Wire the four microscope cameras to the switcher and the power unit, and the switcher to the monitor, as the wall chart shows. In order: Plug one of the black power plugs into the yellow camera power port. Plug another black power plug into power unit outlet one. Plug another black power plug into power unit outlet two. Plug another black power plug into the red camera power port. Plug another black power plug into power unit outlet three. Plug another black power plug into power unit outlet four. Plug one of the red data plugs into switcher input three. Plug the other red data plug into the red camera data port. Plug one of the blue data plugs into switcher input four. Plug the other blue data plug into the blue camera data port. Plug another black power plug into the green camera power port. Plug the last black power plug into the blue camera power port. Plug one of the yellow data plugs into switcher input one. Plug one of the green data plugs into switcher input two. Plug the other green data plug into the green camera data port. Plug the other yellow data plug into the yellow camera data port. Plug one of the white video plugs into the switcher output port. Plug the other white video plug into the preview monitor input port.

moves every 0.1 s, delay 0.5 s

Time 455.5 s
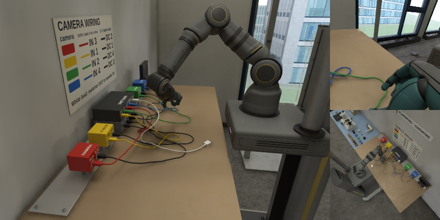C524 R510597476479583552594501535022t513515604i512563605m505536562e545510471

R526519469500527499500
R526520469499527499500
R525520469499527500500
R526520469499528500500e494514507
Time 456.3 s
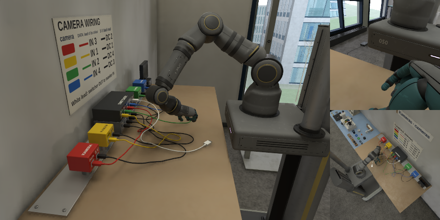C524 R528606457511583555598501479022t513515604i512563605m505536562e540517469

R516512480499518500500e500517520
R512509486499513500500e500513516
R507505492e501509510
hold
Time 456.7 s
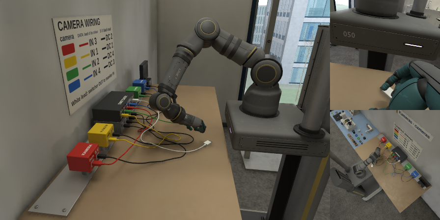C524 R536612447526582550588502452022t513515604i512563605m505536562e538522474

hold
R501500500500501500500
hold
hold
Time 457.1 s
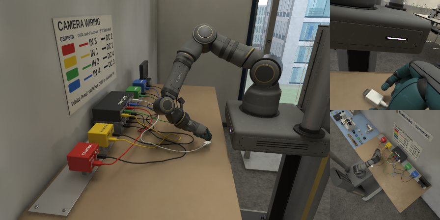C524 R540615442533583546579501439022t513515604i512563605m505536562e538526479

R503502501500505500500e502504509
R505504502500509500500e504509517
R507507502500511500500e506512521
R506509502500511500500e506513520
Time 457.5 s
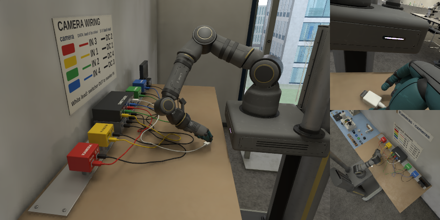C524 R541615441534583545578501438022t513515604i512563605m505536562e538527480

R505510502500508500500e504513516
R504510501e503513512
R502509501499503500500
R501508501
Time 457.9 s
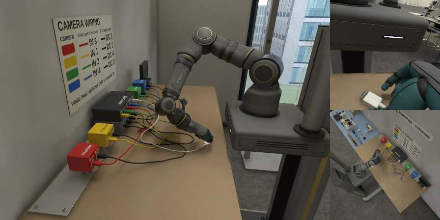C524 R542616441537583542574501432022t513515604i512563605m505536562e539529484

hold
hold
hold
hold
